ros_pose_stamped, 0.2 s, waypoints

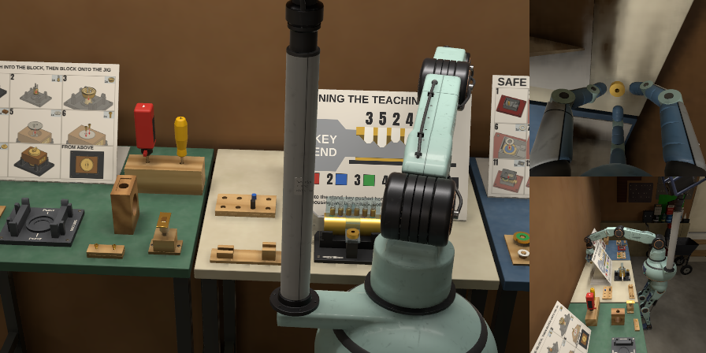R 680 -147 44, 0 0 -100, 95 -30 1, 39, tips 0 -27 146, 24 14 147, -24 14 147. Base. Camera -1268 193 1163, 85 5 -53, 7 -100 1
pose: {position: {x: 0.6799, y: -0.1475, z: 0.0435}, orientation: {x: 0.806, y: 0.592, z: 0.001, w: 0.002}}
gripper: {position: 0.0388}
thumb: {thumb_x: 0.0000, thumb_y: -0.0270, thumb_z: 0.1461}
index: {index_x: 0.0239, index_y: 0.0141, index_z: 0.1467}
middle: {middle_x: -0.0236, middle_y: 0.0141, middle_z: 0.1467}
base: {forward: 0.0000, left: 0.0000, turn_left: 0.000}

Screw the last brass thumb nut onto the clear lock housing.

pose: {position: {x: 0.6795, y: -0.1486, z: 0.0340}, orientation: {x: 0.806, y: 0.592, z: 0.002, w: 0.002}}
gripper: {position: 0.0392}
thumb: {thumb_x: 0.0000, thumb_y: -0.0266, thumb_z: 0.1456}
index: {index_x: 0.0240, index_y: 0.0139, index_z: 0.1467}
middle: {middle_x: -0.0241, middle_y: 0.0143, middle_z: 0.1466}
